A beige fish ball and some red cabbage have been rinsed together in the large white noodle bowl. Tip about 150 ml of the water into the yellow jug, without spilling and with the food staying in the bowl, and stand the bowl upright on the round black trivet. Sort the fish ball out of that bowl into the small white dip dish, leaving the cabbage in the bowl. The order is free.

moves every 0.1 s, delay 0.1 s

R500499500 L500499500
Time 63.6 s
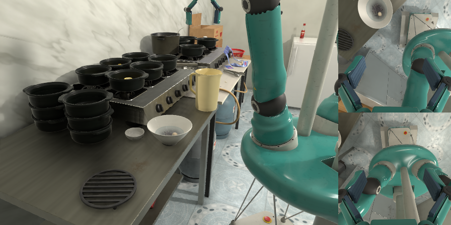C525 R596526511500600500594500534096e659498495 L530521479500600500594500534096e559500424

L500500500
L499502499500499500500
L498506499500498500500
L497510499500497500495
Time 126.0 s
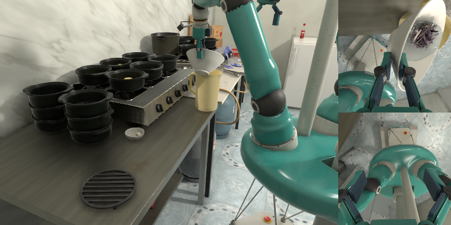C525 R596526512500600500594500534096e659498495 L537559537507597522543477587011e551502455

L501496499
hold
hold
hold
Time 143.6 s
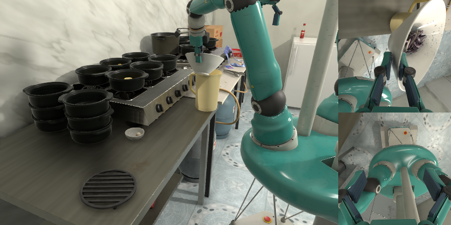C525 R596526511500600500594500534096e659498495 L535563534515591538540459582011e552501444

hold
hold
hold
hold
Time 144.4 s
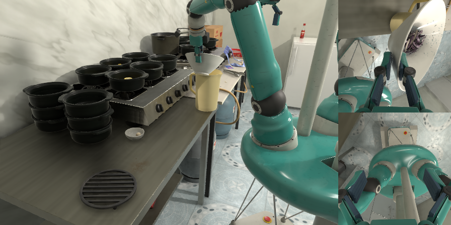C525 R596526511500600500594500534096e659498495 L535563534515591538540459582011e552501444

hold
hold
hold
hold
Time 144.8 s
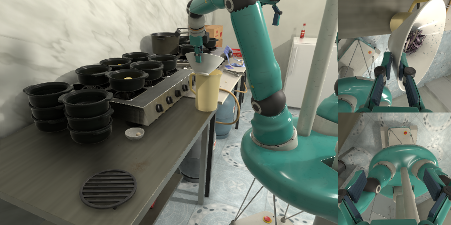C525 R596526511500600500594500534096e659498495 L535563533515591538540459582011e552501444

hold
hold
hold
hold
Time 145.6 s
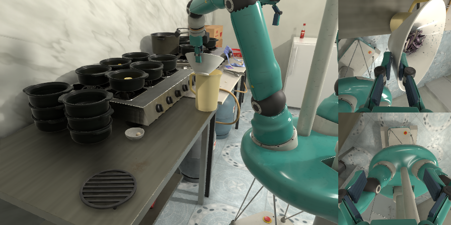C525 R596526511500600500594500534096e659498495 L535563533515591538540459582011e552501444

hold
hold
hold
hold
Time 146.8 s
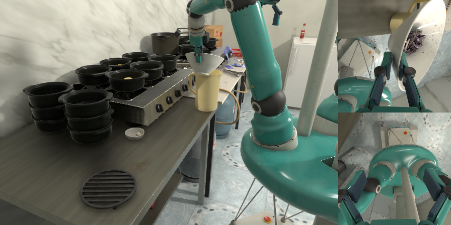C525 R596526511500600500594500534096e659498495 L535563533515591538540459582011e552501444

hold
hold
hold
hold
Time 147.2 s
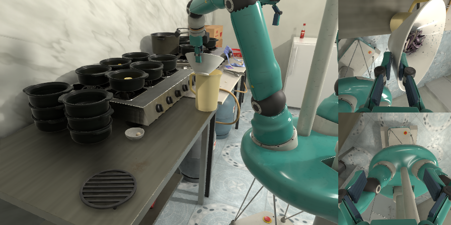C525 R596526511500600500594500534096e659498495 L535563533515591538540459582011e552501444

hold
hold
hold
hold
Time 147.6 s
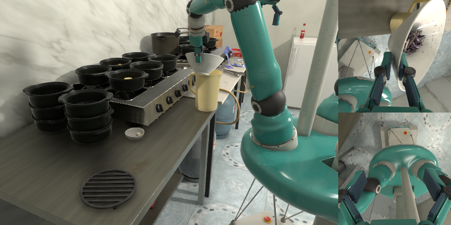C525 R596526511500600500594500534096e659498495 L535563534515591538540459582011e552501444

hold
hold
hold
hold
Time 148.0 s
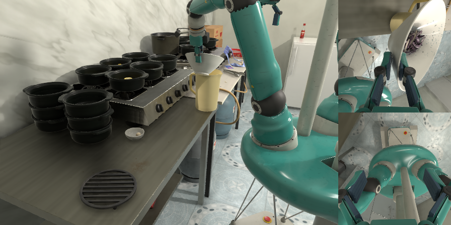C525 R596526511500600500594500534096e659498495 L535563534515591538540459582011e552501444

hold
hold
hold
hold
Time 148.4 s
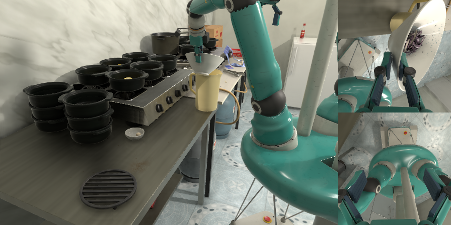C525 R596526511500600500594500534096e659498495 L535563533515591538540459582011e552501444

hold
hold
hold
hold
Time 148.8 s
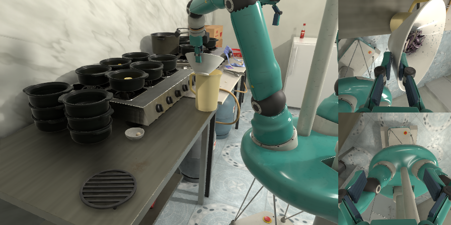C525 R596526511500600500594500534096e659498495 L535563534515591538540459582011e552501444

hold
hold
hold
hold
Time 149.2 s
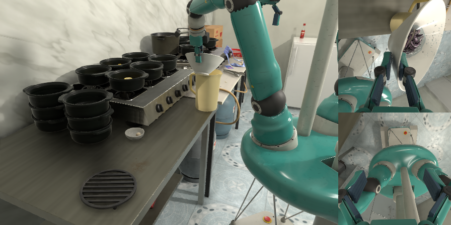C525 R596526511500600500594500534096e659498495 L535563534515591538540459582011e552501444

hold
hold
hold
hold
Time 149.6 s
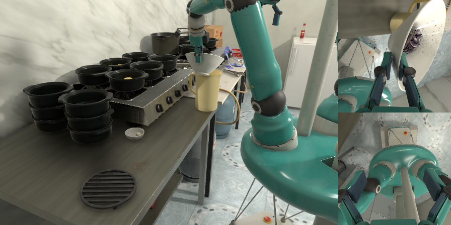C525 R596526511500600500594500534096e659498495 L535563533515591538540459582011e552501444

hold
hold
hold
hold
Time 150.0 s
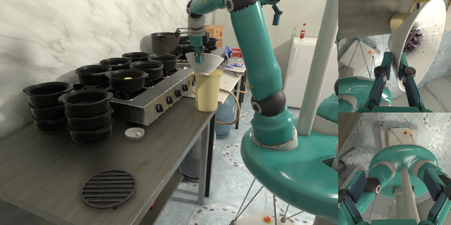C525 R596526511500600500594500534096e659498495 L535563533515591538540459582011e552501444

hold
hold
hold
hold
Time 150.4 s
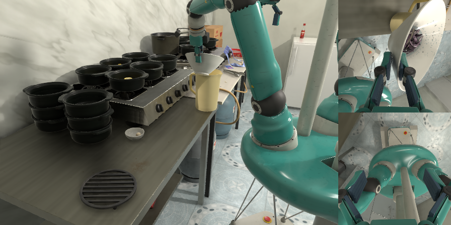C525 R596526511500600500594500534096e659498495 L535563533515591538540459582011e552501444

hold
hold
hold
hold
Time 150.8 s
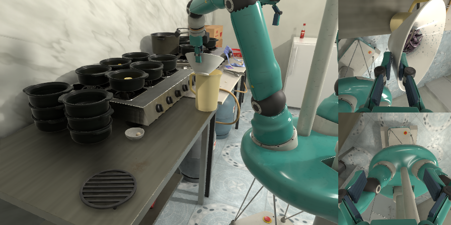C525 R596526511500600500594500534096e659498495 L535563534515591538540459582011e552501444

hold
hold
hold
hold
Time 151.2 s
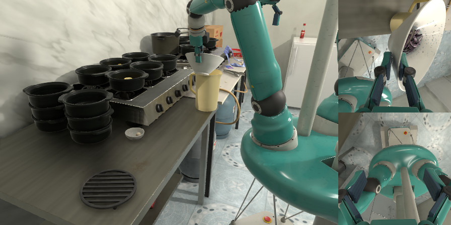C525 R596526511500600500594500534096e659498495 L535563533515591538540459582011e552501444

hold
hold
hold
hold
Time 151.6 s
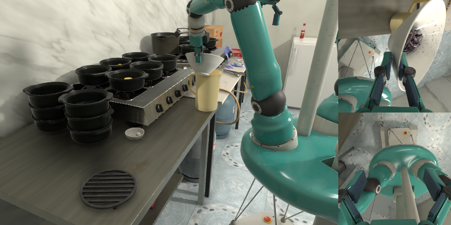C525 R596526511500600500594500534096e659498495 L535563534515591538540459582011e552501444

hold
hold
hold
hold
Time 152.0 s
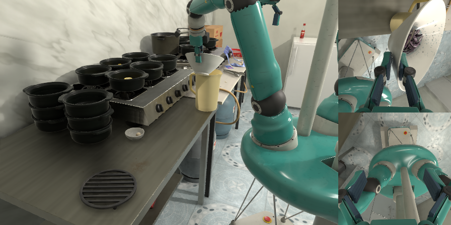C525 R596526511500600500594500534096e659498495 L535563533515591538540459582011e552501444

hold
hold
hold
hold
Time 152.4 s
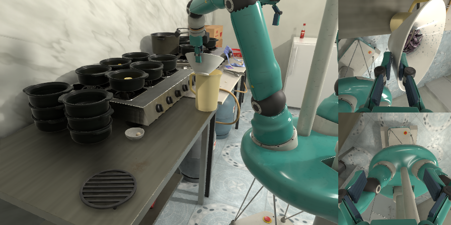C525 R596526511500600500594500534096e659498495 L535563534515591538540459582011e552501444

hold
hold
hold
hold
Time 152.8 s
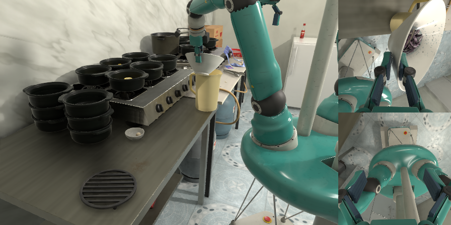C525 R596526511500600500594500534096e659498495 L535563533515591538540459582011e552501444

hold
hold
hold
hold
